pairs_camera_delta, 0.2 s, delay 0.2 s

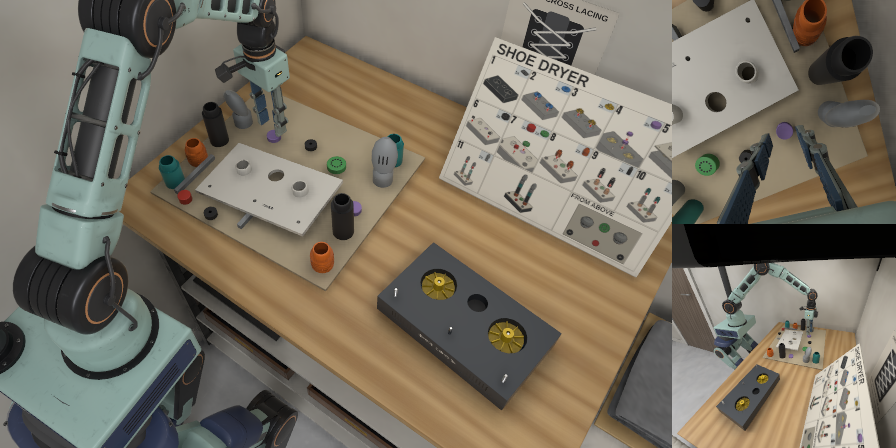R -141 -226 1268, 3 59 81, -73 -54 42, 43. Base. Camera 1746, -4 -59 -81

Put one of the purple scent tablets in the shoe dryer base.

position x=+0 y=+13 z=+20 rotation rx=+0.1 ry=+0.6 rz=+0.2 | base forward=+0 left=+0 turn_left=+0.0
